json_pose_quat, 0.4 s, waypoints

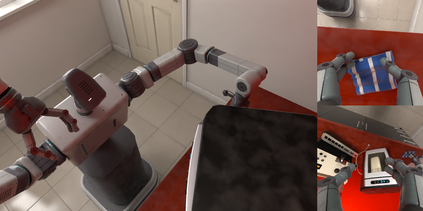R 339 -160 1362, 47 17 -87, -34 94 0, 69, tips 0 -44 146, 12 43 146, -12 43 147. L 549 486 939, -7 0 -100, -1 100 0, 59, tips 0 32 146, 12 -44 147, -12 -44 146. Camera 763 -191 1868, -46 42 -78, 75 65 -9
{"right": {"position": [0.339, -0.160, 1.362], "rotation": [0.255, -0.165, 0.952, 0.046], "gripper": 0.069, "thumb": [0.000, -0.044, 0.146], "index": [0.012, 0.043, 0.146], "middle": [-0.012, 0.043, 0.147]}, "left": {"position": [0.549, 0.486, 0.939], "rotation": [0.037, 0.005, -0.999, 0.000], "gripper": 0.059, "thumb": [0.000, 0.032, 0.146], "index": [0.012, -0.044, 0.147], "middle": [-0.012, -0.044, 0.146]}}

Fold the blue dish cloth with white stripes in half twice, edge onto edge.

{"left": {"position": [0.550, 0.489, 0.932], "rotation": [0.036, 0.004, -0.999, 0.000], "thumb": [0.000, 0.033, 0.146], "index": [0.012, -0.044, 0.146]}}
